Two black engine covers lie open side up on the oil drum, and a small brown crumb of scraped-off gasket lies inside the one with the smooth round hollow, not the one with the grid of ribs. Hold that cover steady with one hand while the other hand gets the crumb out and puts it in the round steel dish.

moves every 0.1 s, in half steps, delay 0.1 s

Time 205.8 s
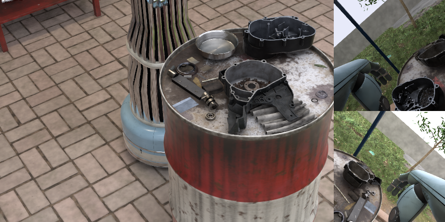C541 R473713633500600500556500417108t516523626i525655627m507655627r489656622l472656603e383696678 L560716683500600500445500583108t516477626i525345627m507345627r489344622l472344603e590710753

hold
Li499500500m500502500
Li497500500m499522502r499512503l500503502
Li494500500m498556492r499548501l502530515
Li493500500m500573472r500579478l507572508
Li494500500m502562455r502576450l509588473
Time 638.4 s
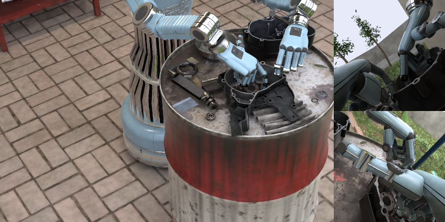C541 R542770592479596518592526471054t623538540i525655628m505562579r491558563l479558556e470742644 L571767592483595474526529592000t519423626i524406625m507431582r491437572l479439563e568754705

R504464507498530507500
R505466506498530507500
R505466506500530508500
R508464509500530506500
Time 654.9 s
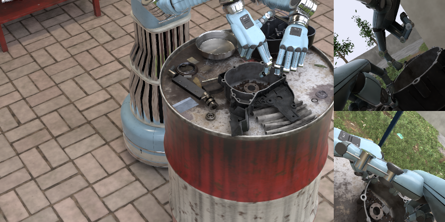C541 R547752596480594529560535428102t624538541i517656627m505657627r491558563l479558556e478730648 L571767592483595474526529592000t519423626i524406625m507431582r491437572l479439563e568754705

Rt500499500i501500500
Rt500499500
Rt500499500
Rt500499500i501500500
Rt500499500
Rt500500499i501500500
Rt500500499i501500500
hold
Rt500499500i501500500
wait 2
Ri501500500
hold
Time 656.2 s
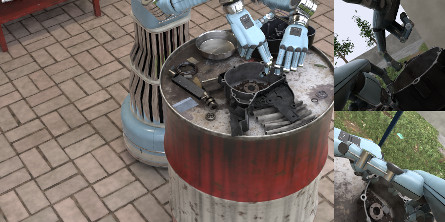C541 R547752596480594529560535428100t624540541i522656627m506658627r491558563l479558556e478730648 L571767592483595474526529592000t519423626i524406625m507431582r491437572l479439563e568754705

hold
Ri501499500
hold
hold
Ri501500500
hold
hold
Ri501500500
hold
Ri501500500
Ri501500500
hold
Rt499496499
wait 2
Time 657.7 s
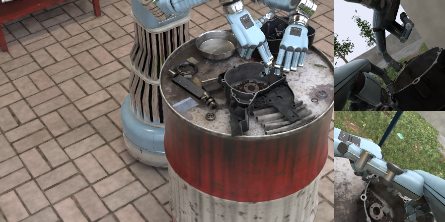C541 R547752596480594529560535428102t624538540i525655627m506658627r491558563l479558556e478730648 L571767592483595474526529592000t519423626i524406625m507431582r491437572l479439563e568754705

Rt500501500
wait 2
Rm500489502
Rm501487503
Rm502487503
Rm501487502
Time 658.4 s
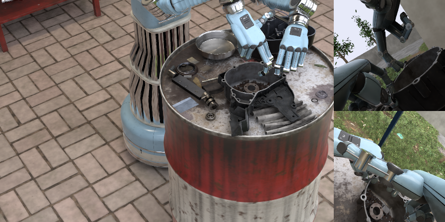C541 R547752596480594529560535428096t624538540i525655627m507647630r491558563l479558556e478730648 L571767592483595474526529592000t519423626i524406625m507431582r491437572l479439563e568754705

Rm499487501
Rm498487501
Rm498487500
Rm499487500
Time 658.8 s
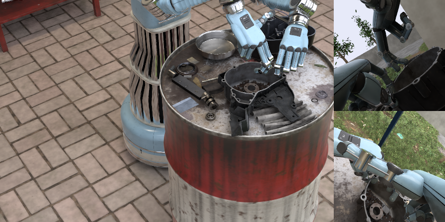C541 R547752596480594529560535428088t624538540i525655627m506630631r491558563l479558556e478730648 L571767592483595474526529592000t519423626i524406625m507431582r491437572l479439563e568754705

Rm500487499
Rt500498499m500488498
Rt500496499m500488498
Rt499494498m500488497
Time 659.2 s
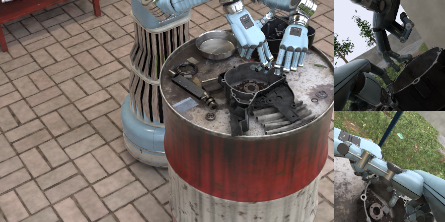C541 R547752596480594529560535428081t624538540i525655627m506616630r491558563l479558556e478730648 L571767592483595474526529592000t519423626i524406625m507431582r491437572l479439563e568754705

Rt499495499m500488497
Rt499497499m500488496
Rt500499500m500489496
Rt500499500m500489495
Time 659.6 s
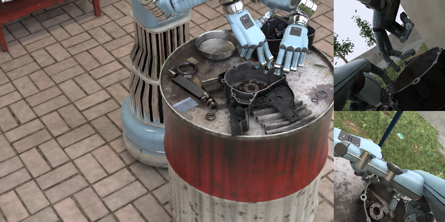C541 R547752596480594529560535428078t623532539i525655627m505599625r491558563l479558556e478730648 L571767592483595474526529592000t519423626i524406625m507431582r491437572l479439563e568754705

Rm500490495
Rt500500501m500490495
Rt500501500m500490494
Rt500501500m500491494
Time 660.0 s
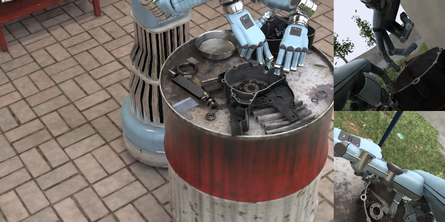C541 R547752596480594529560535428072t623533539i525655627m505588620r491558563l480558556e478730648 L571767592483595474526529592000t519423626i524406625m507431582r491437572l479439563e568754705

Rm500491494
Rm500492493
Rm500492493
Rm500492493
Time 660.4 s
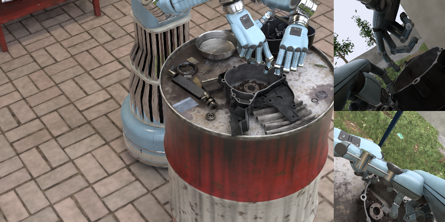C541 R547752596480594529560535428066t623533539i525655627m505576611r491558563l480558556e478730648 L571767592483595474526529592000t519423626i524406625m507431582r491437572l479439563e568754705

Rm500493492
Rm500493492
Rm500494492
Rt500499500m500494492
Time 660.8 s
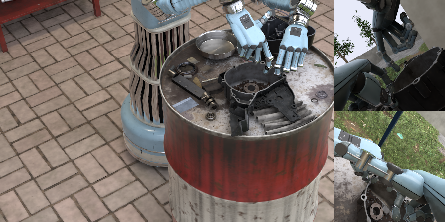C541 R547752596480594529560535428061t623533539i525655627m505566600r491558563l480558556e478730648 L571767592483595474526529592000t519423626i524406625m507431582r491437572l479439563e568754705

Rm500495492
Rm500495492
Rt500501500m500496492
Rm500498493
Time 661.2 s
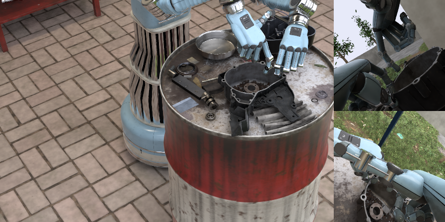C541 R547752596480594529560535428059t623533539i525655627m505561591r491558563l480558556e478730648 L571767592483595474526529592000t519423626i524406625m507431582r491437572l479439563e568754705

Rm500499494
Rt500499500m500501495
Rm500501496
Rt500499500m500502496
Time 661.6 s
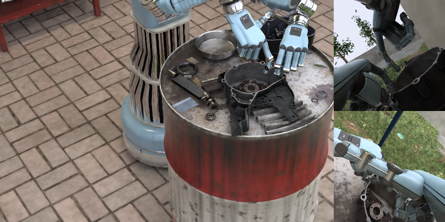C541 R547752596480594529560535428058t623533539i525655627m505560584r491558563l480558556e478730648 L571767592483595474526529592000t519423626i524406625m507431582r491437572l479439563e568754705

R497502500t500501500m500502496
R492518494499494499500e481512490
R484538488499488496500m500501498
R481556485500488497500t500499500
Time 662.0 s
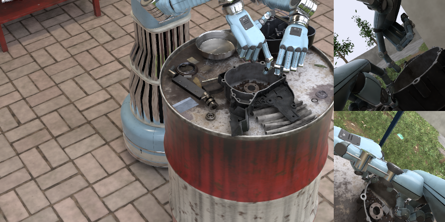C541 R546755595480594527562534430059t623534539i525655627m505562579r491558563l480558556e475733646 L572767592483595474526529592000t519423626i524406625m507431582r491437572l479439563e568754705

R484562488500490497500t500499500
R489562497499492499500
R491558502t500501500
R496546504t500502500
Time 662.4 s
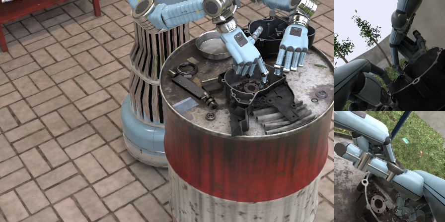C541 R543768593479594525568533434059t623533539i525655627m505562579r491558563l480558556e468743643 L571767592483595474526529592000t519423626i524406625m507431582r491437572l479439563e568754705

R498532504t500502501
R498516504t500502501
Rt500502501
hold
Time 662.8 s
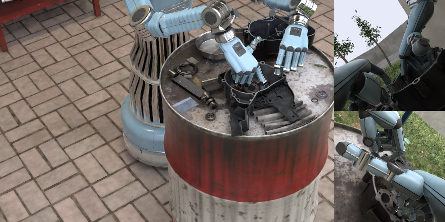C541 R542774593479595525568532434055t623537540i525655627m505562579r491558563l480558556e466746643 L572767592483595474526529592000t519423626i524406625m507431582r491437572l479439563e568754705

Rt500501500
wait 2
R501502501
R500504503
R500506503
R500504503501498499500
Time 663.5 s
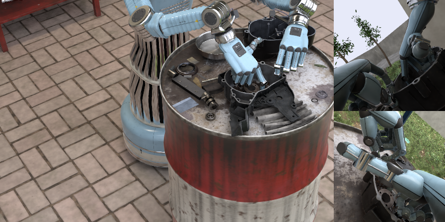C541 R542775594479594526568533434054t623538541i525655627m505562579r491558563l480558556e466747643 L571767592483595474526529592000t519423626i524406625m507431582r491437572l479439563e568754705

R501502501501492499500
R500500500500488497500
R500500500500484497500
R499500499500484497500
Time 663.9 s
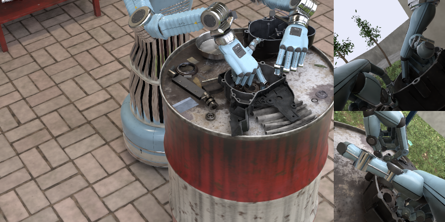C541 R542775594479595525573532439054t623538541i525655627m505562579r491558563l480558556e466747643 L571767592483595474526529592000t519423626i524406625m507431582r491437572l479439563e568754705

R500498500500484497500
R500500500500482497500
R499500499502482496500
R499500499502482496500
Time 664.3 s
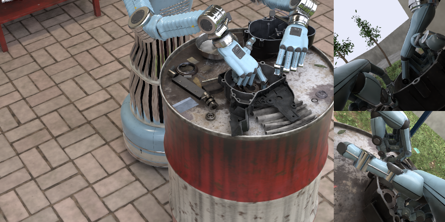C541 R542776593478595522581530449054t623538541i525655627m505562579r491558563l480558556e466747643 L571767592483595474526529592000t519423626i524406625m507431582r491437572l479439563e568754705

R499498499500482497500
R499498499500480497500
R499500499501480499500
R499500499501482499500
